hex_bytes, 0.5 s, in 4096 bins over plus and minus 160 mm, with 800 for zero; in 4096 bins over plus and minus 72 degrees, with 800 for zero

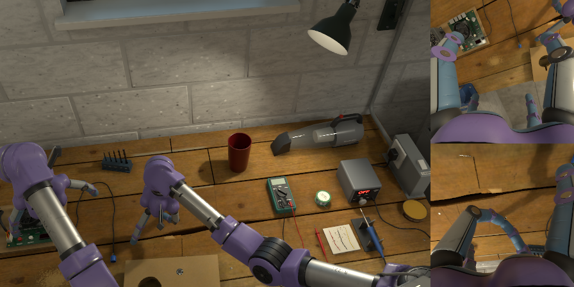R -170 1210 771, -5 99 10, -75 -10 65, 0, tips 0 -8 163, 132 0 168, 0 8 163, -132 0 168. L -424 955 619, -4 98 17, 83 -7 55, 195, tips 0 110 179, 110 0 179, 0 -110 179, -110 0 179. Camera 2154, 0 74 67, 100 -1 0

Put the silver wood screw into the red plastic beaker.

1EA86663382F760712FFF8008008007E880081880080080082F800821800800800800800800000800800800800800800800800800800800800
